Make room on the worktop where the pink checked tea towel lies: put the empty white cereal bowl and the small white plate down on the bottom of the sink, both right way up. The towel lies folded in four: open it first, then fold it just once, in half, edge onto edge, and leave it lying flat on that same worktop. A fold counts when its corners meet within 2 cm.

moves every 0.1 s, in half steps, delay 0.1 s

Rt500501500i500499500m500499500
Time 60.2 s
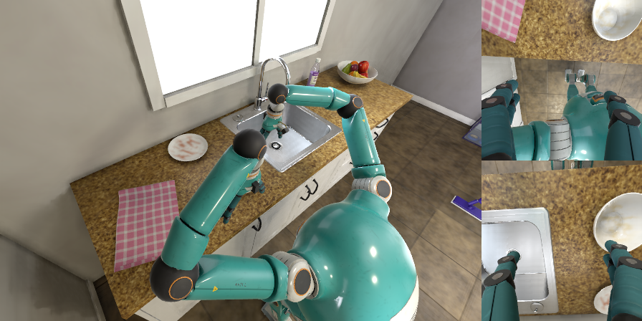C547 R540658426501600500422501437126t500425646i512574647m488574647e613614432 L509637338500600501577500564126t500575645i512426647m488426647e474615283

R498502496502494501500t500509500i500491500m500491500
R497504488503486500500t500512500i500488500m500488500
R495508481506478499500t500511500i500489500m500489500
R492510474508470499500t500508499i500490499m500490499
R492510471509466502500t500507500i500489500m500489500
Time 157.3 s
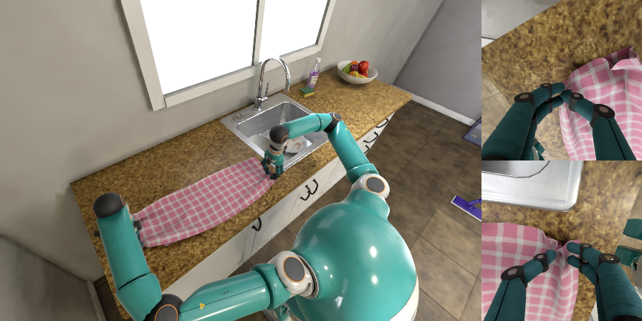C547 R546691409502600499576498435013t500484645i512515647m488515647e610644445 L423684323501600497479503598000t500507645i512496646m488497646e467640268

Ri500495500m500495500
Rt500505500i500495500m500494500
Rt500505500i500495500m500494500
Rt500505500i500495500m500494500
Rt500505500i500494500m500494500
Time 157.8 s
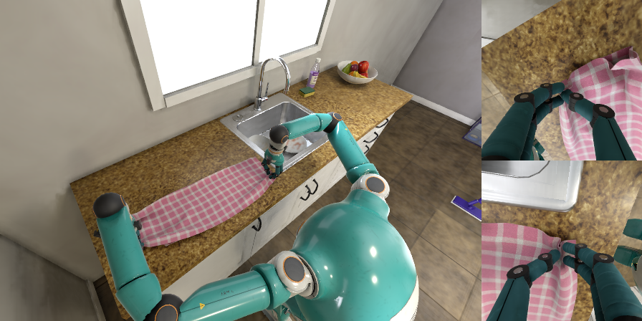C547 R546691409502600499576498435002t500490646i512509647m488509647e610644445 L423684323501600497479503598000t500507645i512496646m488497646e467640268

Rt500502499i500493499m500492499
Ri500492499
Rt500509496i500493497m500492496
Rt500521490i500486492m500485492
Rt500531483i500479487m500478487
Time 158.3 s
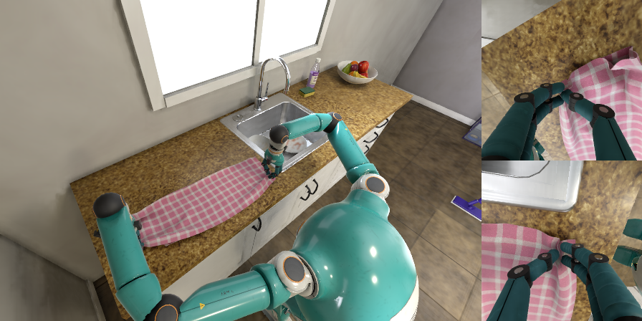C547 R546691409502600499576498435000t500489647i512506648m488505648e610644445 L423684323501600497479503598000t500507645i512496646m488497646e467640268

Rt500533480i500475485m500475485
Ri500475486
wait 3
R500498500
R500496500
Rm500476486
R499498502
R499498502
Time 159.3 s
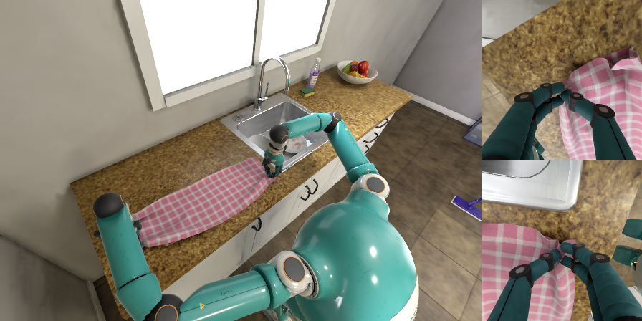C547 R546691409502600499576498435000t500490646i512506647m488504647e610644445 L423684323501600497479503598000t500507645i512496646m488497646e467640268

hold
hold
hold
R498492499
R497482498
R497474498
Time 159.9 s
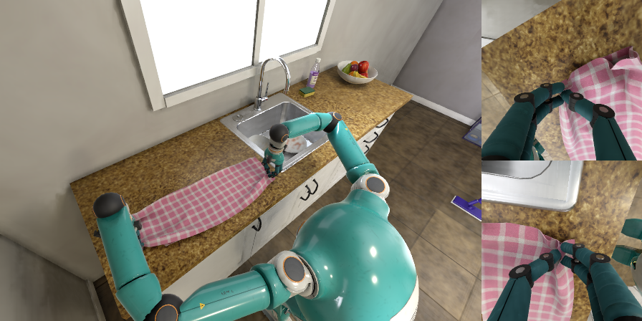C547 R545688409502600499576498435000t500490646i512506647m488504647e609643444 L423684323501600497479503598000t500507645i512496646m488497646e467640268

R497472498
R496474499
R496478499
hold
hold
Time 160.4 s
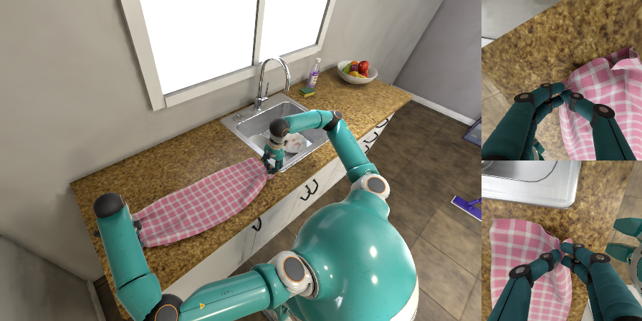C547 R544682409502600499576498435000t500490646i512506647m488504647e608640443 L423684323501600497479503598000t500507645i512496646m488497646e467640268

R500500500
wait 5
Rt500529483i500477488m500478488
Rt500524487i500482491m500482491
Rt500518492i500486494m500487494
R500498500t500514494i500490495m500490495
R499490502t500511495i500491496m500492496
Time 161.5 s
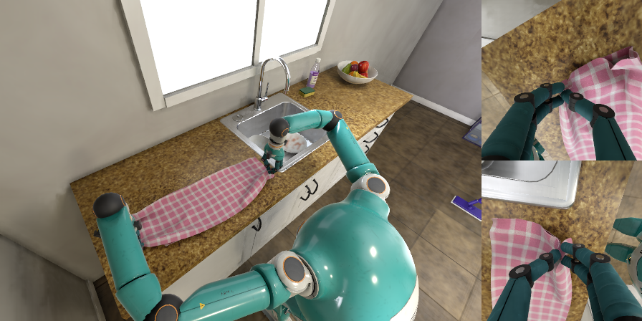C547 R544682409502600499576498435000t500490647i512507648m488505647e608640443 L423684323501600497479503598000t500507645i512496646m488497646e467640268

R499480502t500510496i500493497m500493497
R497458500t500508497i500494498m500494498e499474492
R494438501t500507497m500495498e498454483
R493440500i500495498e497450480
R496456499t500506498m500496498e501464486
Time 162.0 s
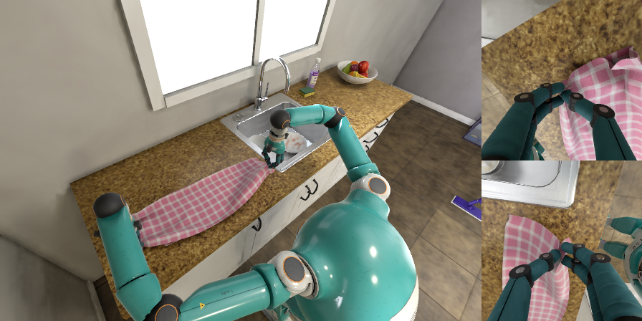C547 R543672409502600499576498435000t500490647i512507648m488505648e608634441 L423684323501600497479503598000t500507645i512496646m488497646e467640268

R500476500
Rt500505498
Ri500496498
Rm500496498
hold
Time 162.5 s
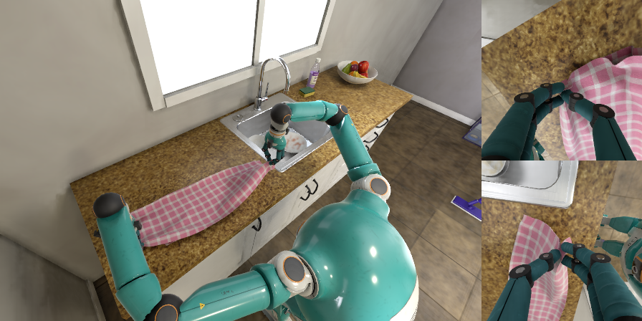C547 R543667409502600499576498435000t500490647i512508648m488505648e608629439 L423684323501600497479503598000t500507645i512496646m488497646e467640268

hold
hold
Rm500497499
hold
hold
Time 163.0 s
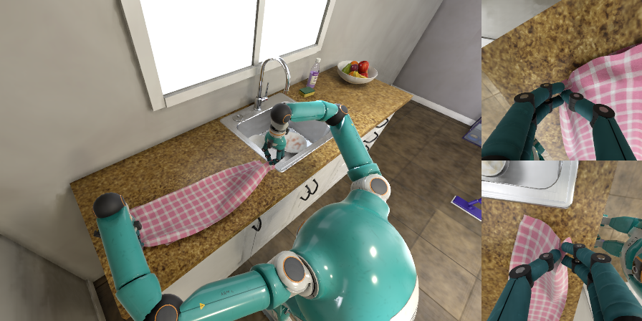C547 R543667409502600499576498435000t500490647i512508648m488505648e608629439 L423684323501600497479503598000t500507645i512496646m488497646e467640268

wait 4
Ri500501500m500501500
hold
hold
Ri500501500
Rt500503499m500498499
Ri500501500
hold
Ri500501500
hold
Ri500501500
hold
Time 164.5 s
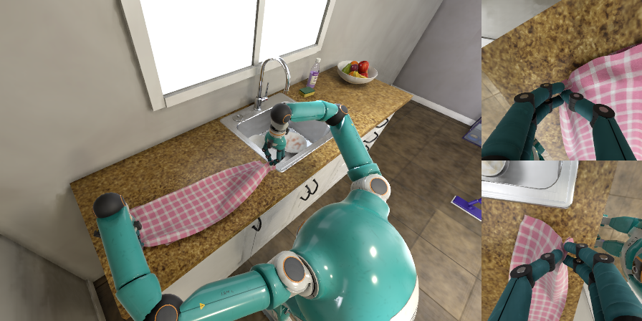C547 R543667409502600499576498435000t500493646i512512648m488508648e608629439 L423684323501600497479503598000t500507645i512496646m488497646e467640268

Ri500501500
hold
hold
Ri500501500
hold
hold
Ri500501500
hold
hold
Ri500501500
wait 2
Rt500505500i500490498m500492498
hold
Rt500506499
Rt500502499i500492499m500496498
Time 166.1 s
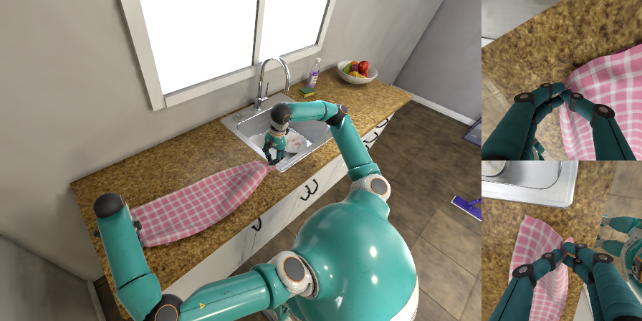C547 R543667409502600499576498435000t500493647i512510648m488507649e608629439 L423684323501600497479503598000t500507645i512496646m488497646e467640268

Ri500492499
Ri500491498
Rt500507497i500495497m500493497
Rt500510495i500494496m500491496
Rt500514494i500492495m500489495
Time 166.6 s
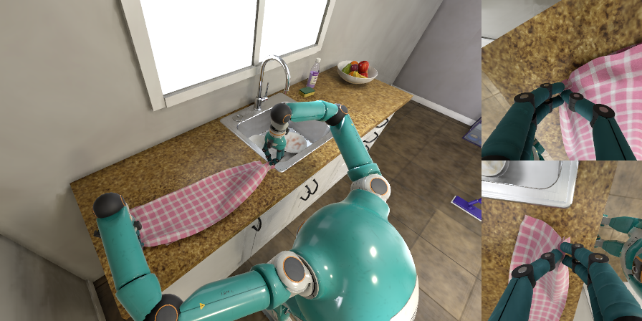C547 R543667409502600499576498435000t500492647i512506648m488506648e608629439 L423684323501600497479503598000t500507645i512496646m488497646e467640268

hold
hold
hold
hold
hold
hold
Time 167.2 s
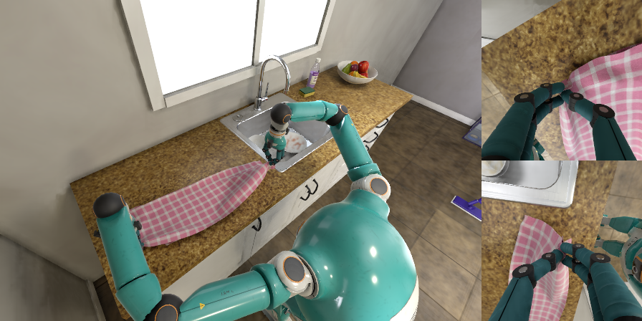C547 R543667409502600499576498435000t500494647i512506647m488506648e608629439 L423684323501600497479503598000t500507645i512496646m488497646e467640268

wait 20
Rm500503500
hold
Rm500503500
Rm500503500
Rm500503500
hold
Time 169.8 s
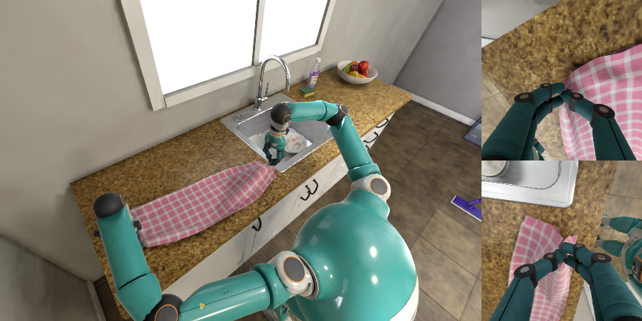C547 R543667409502600499576498435000t500496646i512507647m488511648e608629439 L423684323501600497479503598000t500507645i512496646m488497646e467640268

Rm500503499
hold
Rm500503499
Rm500503499
hold
hold
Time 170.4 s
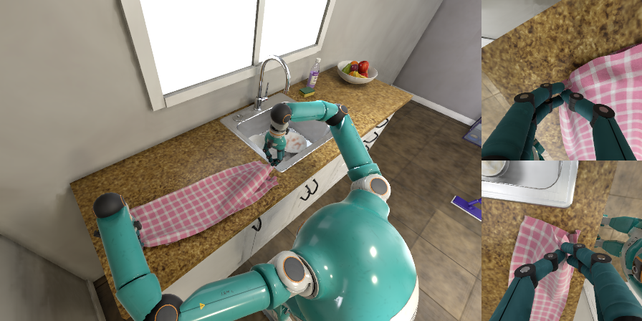C547 R543667409502600499576498435000t500497645i512507647m488515647e608629439 L423684323501600497479503598000t500507645i512496646m488497646e467640268

hold
hold
hold
hold
hold
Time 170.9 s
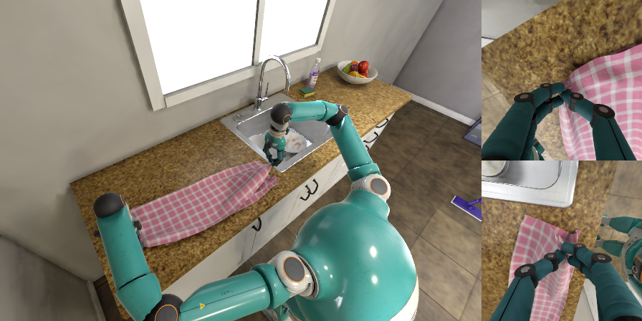C547 R543667409502600499576498435000t500497645i512508647m488516647e608629439 L423684323501600497479503598000t500507645i512496646m488497646e467640268

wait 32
Ri500490496
hold
hold
hold
hold
hold
hold
hold
hold
hold
hold
hold
hold
hold
hold
hold
R496490509505500506500t500499501i500498499m500495500 L496482505505498506500
R491478518511500511500 L493462510512494514500
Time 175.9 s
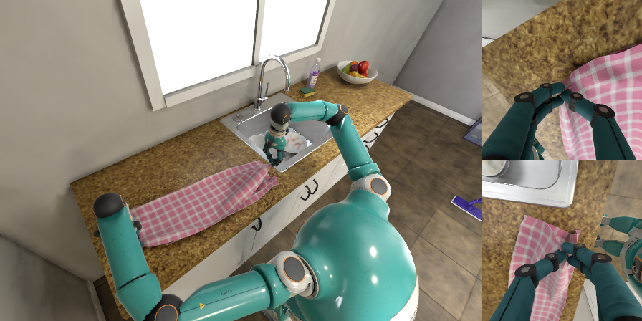C547 R543667409501600499576499435000t500498645i512508648m488516647e608629439 L423683323500600497479503598000t500507645i512496646m488497646e467640268

R487466523516502515500m500495500 L491446511515490519500
R487462527517502518500m500494500 L490438513519488522500
R484460531518502519500m500494500 L488434516520488523500
R484460533521502519500m500494500 L487434517522488524500
R486458532520502520500t500501499m500494499 L485434516522488524500
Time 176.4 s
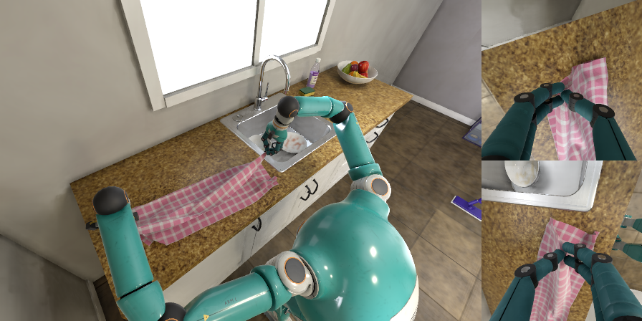C547 R539657417485598515573521435000t500496647i512509648m488510647e611625438 L419667328480597513471481594000t500507644i512496646m488497646e469638263

R484458531520500520500m500493499 L487434517522488524500
R483460532520500520500m500492499 L487434517520488523500
R482458534520502520500e516484495 L484434521520488523500
R479456537523502520500t500506498i500496499m500496498e515482494 L482432524521490526500
R476454537523502520500t500510496i500494498m500494497 L479432527522490527500
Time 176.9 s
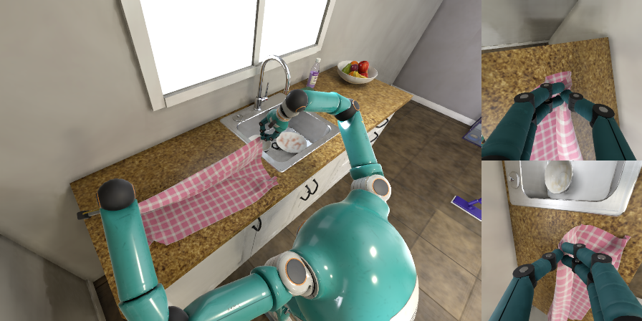C547 R533644428466587535565549442000t500494647i512507647m488506648e615621437 L414646334454584529468454583000t500507644i512496646m488497647e471637261

R474452541520500520500t500513494i500491496m500491495 L477432530522490527500
R470450545520500520500 L473430535521492526500
R468448548521500521500 L468430541519494527500
R465446549521500521500 L466430544521496529500
R461446551520502520500i500492497 L464432548519496527500
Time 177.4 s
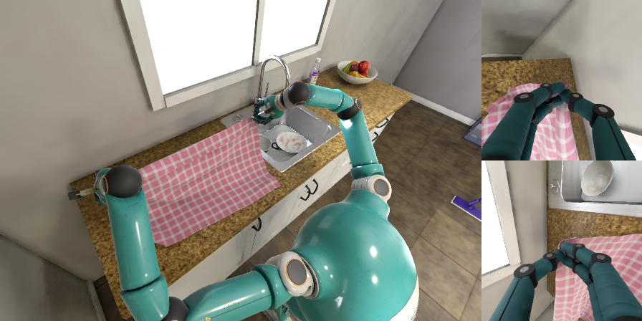C547 R525631439452573549555568452000t500495646i512507647m488506648e616619436 L406629343434565538476434571000t500506644i512496646m488496647e470635265

R457444553520502520500 L458432551518498529500
R457444553521500519500e490492493 L457434556518500529500m500522487e495484536
R457442556521500519500 L457436556517500528500
R459440554520500520500 L459434554517498528500
R456444554520500520500 L455436556517498528500
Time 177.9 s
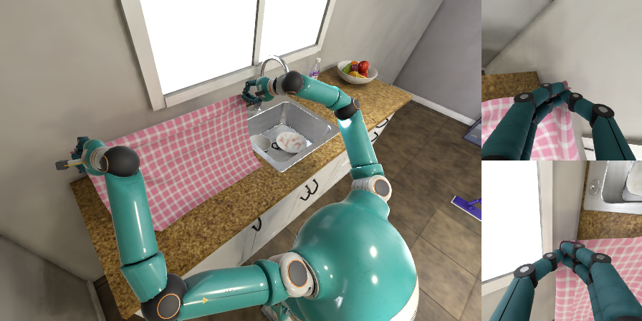C547 R513615454441553561541585466000t500495646i512507647m488506648e612618434 L394609358420539546495419559000t500506644i512496646m488496647e467631276

R455448556519500517500 L455438556517500528500
R455448556519500517500 L455440556517500528500
R455452556520500520500 L455446556517500528500
R455460559521500521500 L455454559517500528500
R454470560520500520500 L454464560517500528500
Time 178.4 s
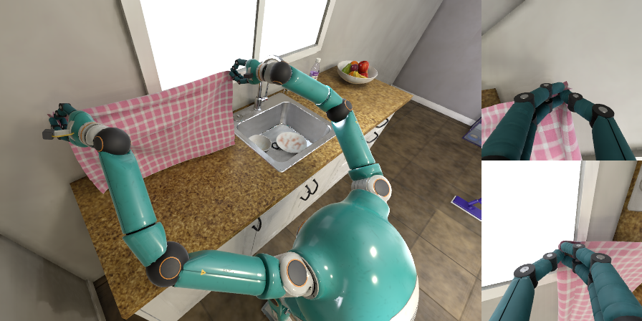C547 R500600470434530569525595482000t500495646i512507647m488506648e604619432 L381592374414511550516413547000t500506644i512496646m488496647e466629292

R452476559520500520500 L452476559516498525500
R460486550518500516500 L458486551513498520500
R469492537515500514500 L470490540509500517500
R484494521 L484494521
hold
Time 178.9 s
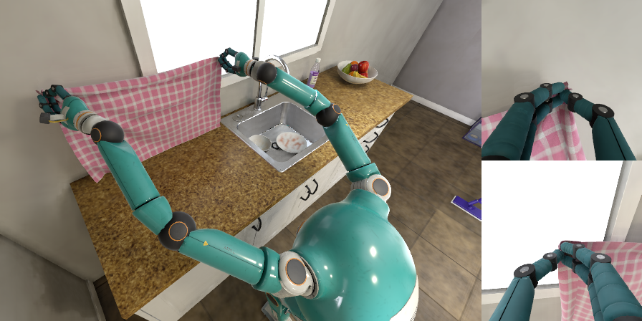C547 R489595484431510572510599497000t500495646i512507647m488506648e595623431 L370587387414489550533413537000t500506644i512496646m488496647e468630312

L500498497
hold
hold
hold
hold
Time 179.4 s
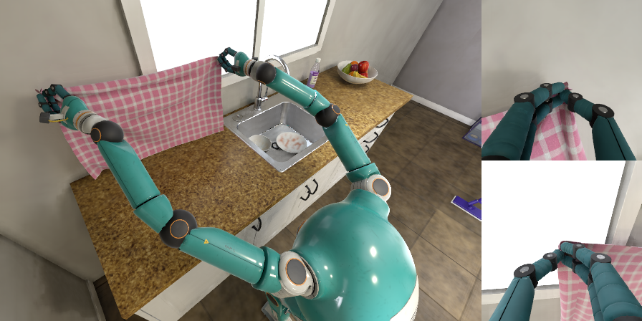C547 R489595484431509572510599497000t500495646i512507647m488506648e595624431 L370587387414488550533413537000t500506644i512496646m488496647e468630314

hold
hold
hold
hold
hold
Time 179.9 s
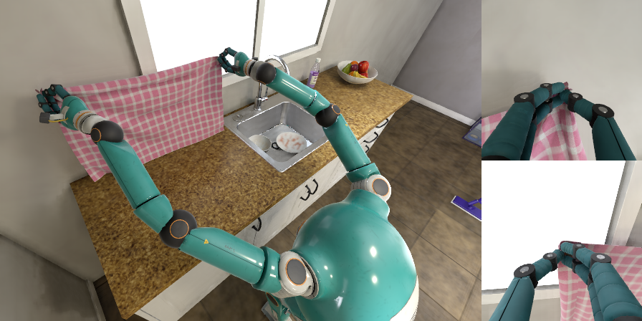C547 R489595484431509572510599497000t500495646i512507647m488506648e595624431 L370587387414488550533413537000t500506644i512496646m488496647e468630314

hold
hold
hold
hold
hold
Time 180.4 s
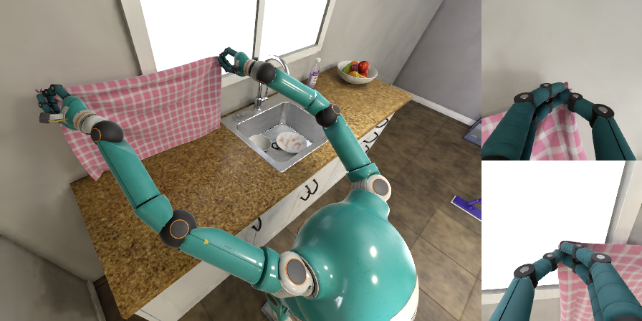C547 R489595484431509572510599497000t500495646i512507647m488506648e595624431 L370587387414488550533413537000t500506644i512496646m488496647e468630314

hold
hold
hold
hold
hold
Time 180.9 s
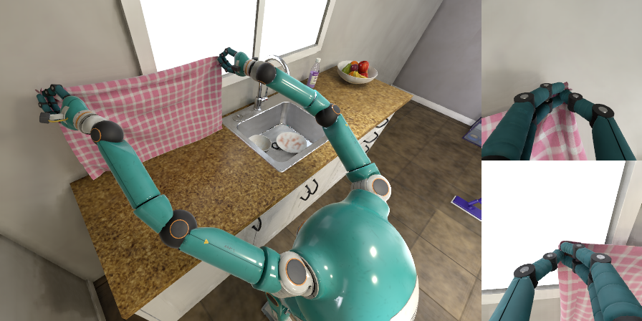C547 R489595484431509572510599497000t500495646i512507647m488506648e595624431 L370587387414488550533413537000t500506644i512496646m488496647e468630314

hold
hold
hold
hold
hold
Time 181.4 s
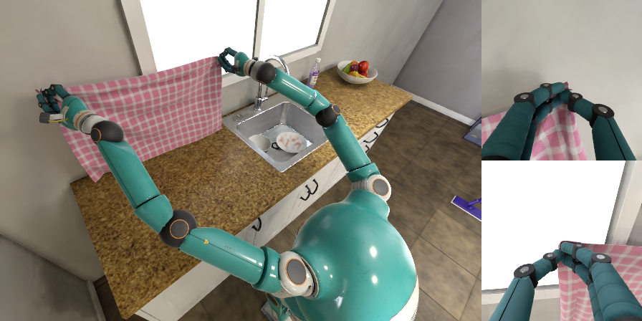C547 R489595484431509572510599497000t500495646i512507647m488506648e595624431 L370587387414488550533413537000t500506644i512496646m488496647e468630314

hold
hold
hold
hold
hold
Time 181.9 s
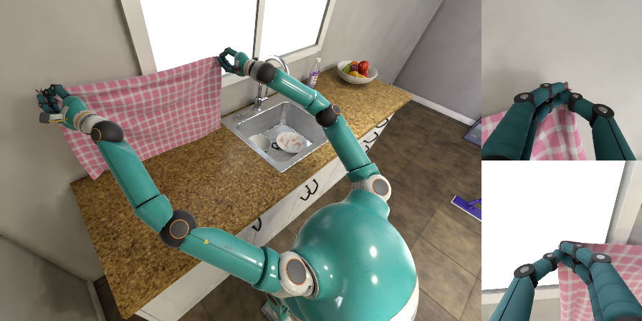C547 R489595484431509572510599497000t500495646i512507647m488506648e595624431 L370587387414488550533413537000t500506644i512496646m488496647e468630314

hold
hold
hold
hold
hold
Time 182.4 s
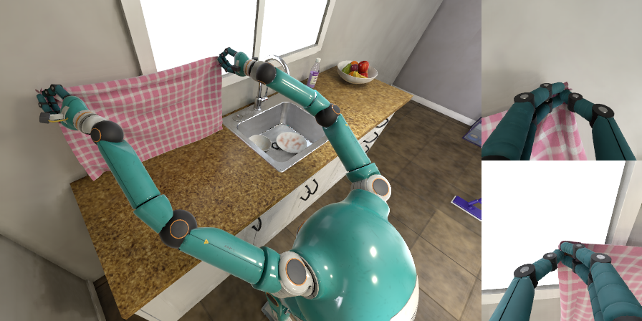C547 R489595484431509572510599497000t500495646i512507647m488506648e595624431 L370587387414488550533413537000t500506644i512496646m488496647e468630314

hold
hold
hold
hold
hold
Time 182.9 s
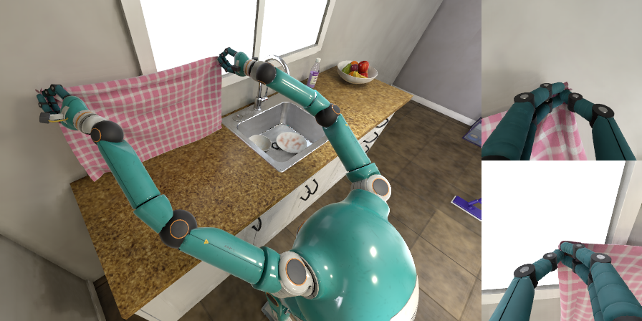C547 R489595484431509572510599497000t500495646i512507647m488506648e595624431 L370587387414488550533413537000t500506644i512496646m488496647e468630314

hold
hold
hold
hold
hold
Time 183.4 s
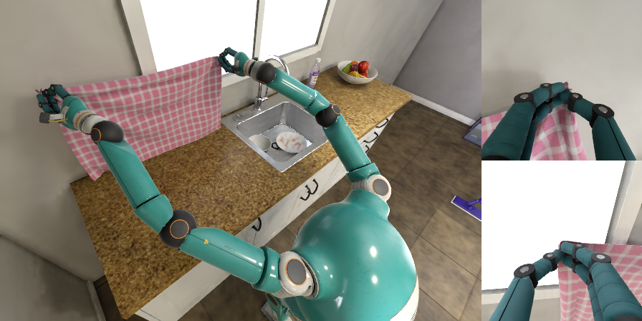C547 R489595484431509572510599497000t500495646i512507647m488506648e595624431 L370587387414488550533413537000t500506644i512496646m488496647e468630314

hold
hold
hold
hold
hold
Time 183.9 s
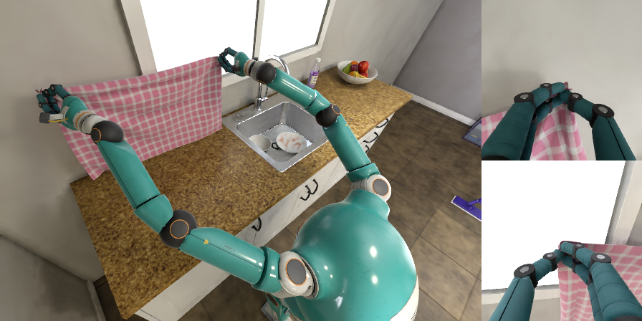C547 R489595484431509572510599497000t500495646i512507647m488506648e595624431 L370587387414488550533413537000t500506644i512496646m488496647e468630314

hold
R506510492495500496500 L506510492498500496500
R515520484492500491500e519490505 L513520483494500491500
R521526476489500489500 L517528471492500484500
R526532469485500486500 L523534467489500481500e494496445
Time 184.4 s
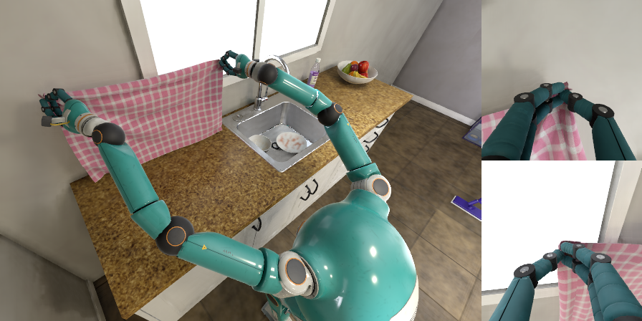C547 R491598481431515571514599493000t500495646i512507647m488506648e597623431 L372590385414494550529413539000t500506644i512496646m488496647e467630309

R530544465482500484500 L529544462486500479500
R534548463482500481500 L533550457484500475500
R537552455480500480500 L538556451483500472500
R539556452479500481500 L541562446483500472500
R539556452481500483500 L543564444483502472500
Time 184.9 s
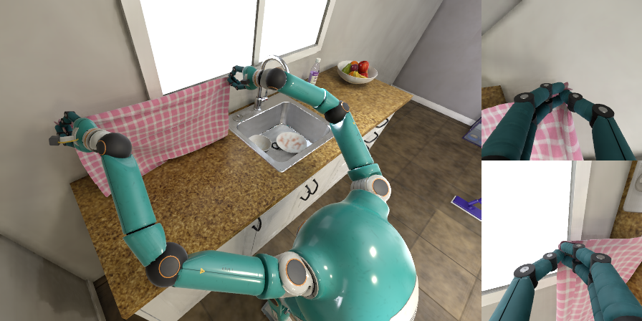C547 R501613469436539566531592475000t500495646i512507647m488506648e606622435 L383606371415522548507415552000t500506644i512496646m488496647e465631289

R539558452480500480500 L541562446483502472500
R538560451480500480500e521498506 L540562448483500472500
R536558452479500481500e521498506 L541564446483500472500
R539556452479500481500 L541564446483500472500
R539558452480500480500 L541564446482500471500
